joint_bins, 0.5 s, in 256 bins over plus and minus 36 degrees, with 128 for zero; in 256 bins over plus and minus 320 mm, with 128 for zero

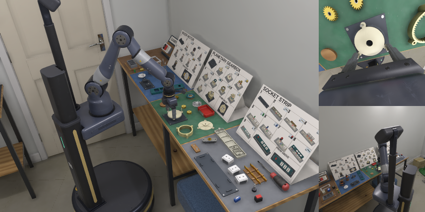R joints 49 40 95 0 45 -31, 343 -323 46, 1 0 -100, -31 -95 0, 86. Torso joints 524. Base. Camera -596 -1481 1088, 50 67 -55, 77 -64 -8

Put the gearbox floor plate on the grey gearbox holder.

128 129 128 128 126 128 176 128 128 128 128
